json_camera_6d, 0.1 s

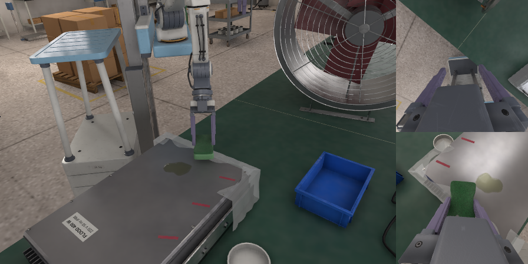R 19 33 934, 3 100 -2, -100 3 6, 53. L 207 -578 1323, 5 85 53, 10 52 -85, 80. Camera 698, -5 -85 -53
{"right": {"position": [0.019, 0.033, 0.934], "rotation": [-0.057, -0.018, -0.998, -0.998, 0.028, 0.056], "gripper": 0.053}, "left": {"position": [0.207, -0.578, 1.323], "rotation": [0.994, -0.097, 0.057, 0.099, 0.520, -0.848], "gripper": 0.080}}

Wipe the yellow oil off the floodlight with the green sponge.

{"right": {"position": [0.011, 0.067, 0.905], "rotation": [0.012, -0.022, -1.000, -0.997, 0.082, -0.014], "gripper": 0.051}, "left": {"position": [0.207, -0.578, 1.322], "rotation": [0.994, -0.097, 0.057, 0.099, 0.521, -0.848], "gripper": 0.080}}
